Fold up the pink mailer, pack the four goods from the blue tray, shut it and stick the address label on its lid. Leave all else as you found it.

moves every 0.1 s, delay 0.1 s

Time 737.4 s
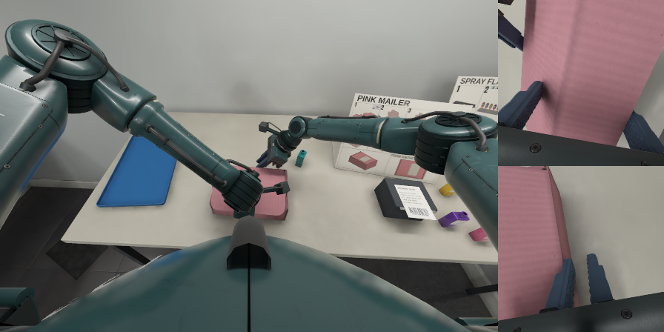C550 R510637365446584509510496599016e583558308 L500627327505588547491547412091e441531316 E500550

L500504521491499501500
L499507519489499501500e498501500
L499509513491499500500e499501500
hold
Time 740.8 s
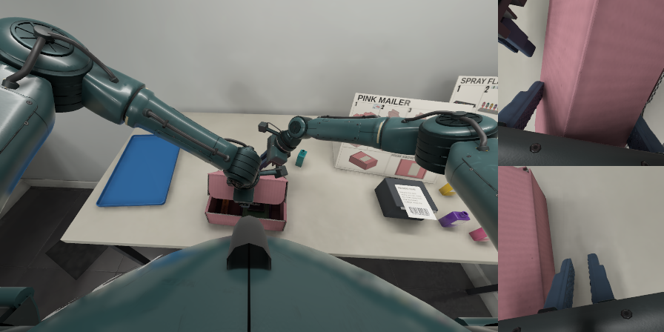C550 R509637364446584508510497599018e583558308 L500626333505593537488538408088e437531315 E500550

L498468484492500501500
L501507505502500500500
L502522511
hold
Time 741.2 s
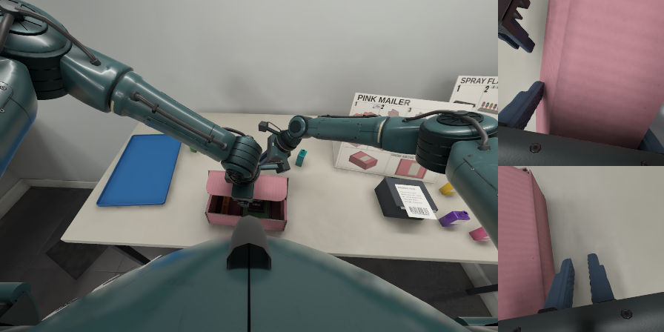C550 R509636364446584508510497599018e583558309 L500622330504594534488535407091e435526315 E500550

hold
L499502500
L499502500499500500496
hold
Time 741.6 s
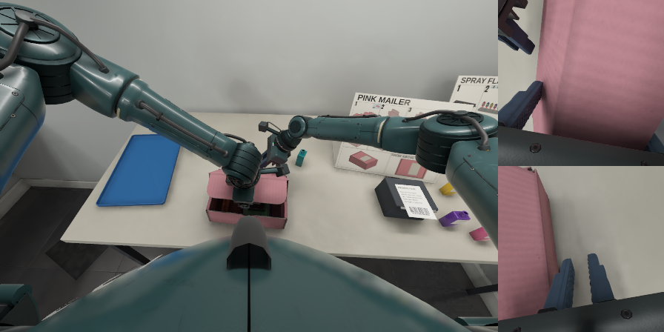C550 R509636364446584508510497599018e583558309 L500622330504593536488536407091e436528315 E500550

L499487495494500500500
L499467487488500501500
L500457488488500501500
L500459497490500501500
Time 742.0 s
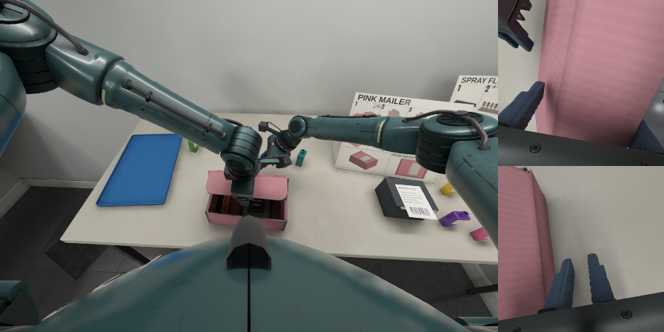C550 R509636364446584507510497599018e583558308 L500613326504596526488527404087e434523314 E500550

L500505501501500500500
hold
hold
L500500500501500500504
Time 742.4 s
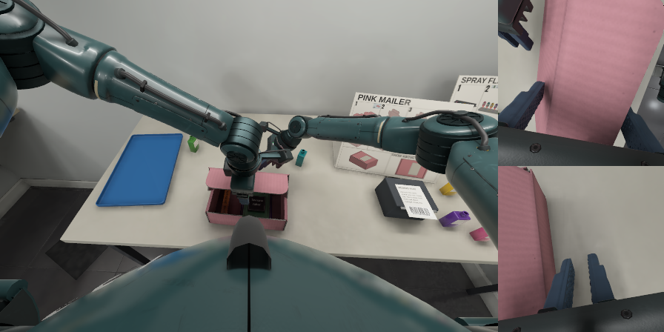C550 R509637364446584507510497599018e583558308 L500612326504597525488526404087e432521313 E500550

L500501499500500500500
L500498501499500500500
L500480508494500501497
L499462514488500502500
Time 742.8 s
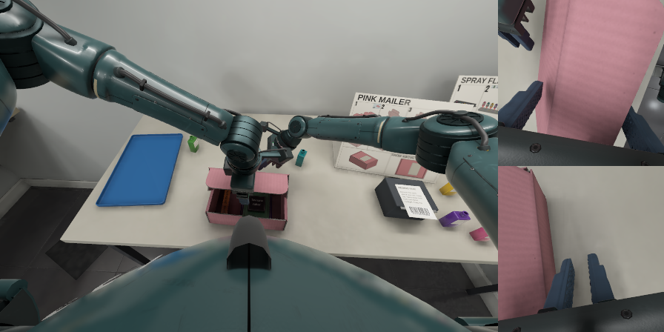C550 R509636364446584508510497599018e583558308 L500611326504597525488525404091e432521313 E500550

L500468511490500501500
L500487504
hold
L500501500500500500500
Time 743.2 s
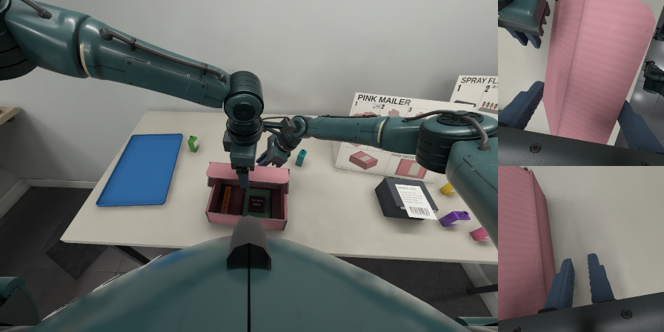C550 R509636364446584508510497599018e583558308 L500600330502599513488513402088e429518312 E500550

hold
hold
L500500500
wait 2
L498497492500500500482
L497493484
L498488484
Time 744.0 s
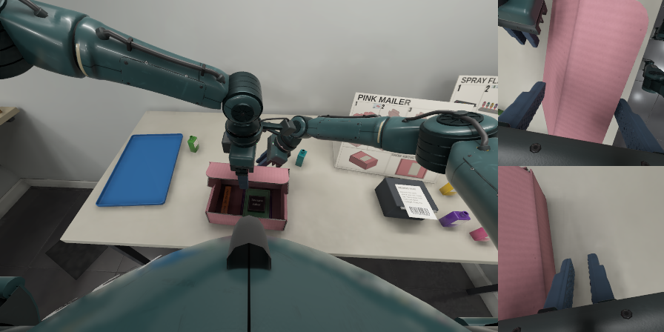C550 R509637364446584508510497599018e583558308 L499600329502599513488513402085e429518311 E500550

L499484489e498485494
L500484497e499488495
L501486505498500501500
L501492513497500501500
